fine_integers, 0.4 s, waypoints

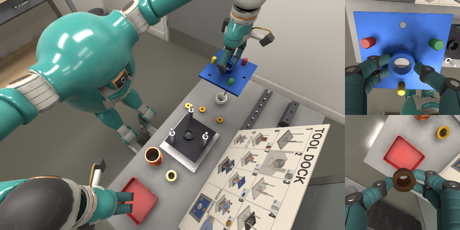R 497 -296 189, 1 1 -100, 77 63 1, 27, tips 0 -22 144, 12 23 146, -12 22 146. L 520 201 258, 0 0 -100, 0 -100 0, 34, tips 0 26 144, 12 -25 146, -12 -25 146. Base. Camera 626 -184 634, -32 34 -88, 79 61 -6
49738,-29613,18863,13423,28356,222,2710,0,-2172,14364,1152,2326,14568,-1152,2171,14554,52048,20095,25819,-31411,18,-39,3385,0,2586,14442,1152,-2549,14644,-1151,-2469,14593,0,0,0

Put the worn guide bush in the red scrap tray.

49830,-29800,9580,13412,28358,200,1300,0,934,12765,1152,-441,13470,-1152,-401,13517,52017,20090,25930,-31421,132,-83,1944,0,-1124,12640,1152,839,13102,-1151,657,13260,-20,5,-2
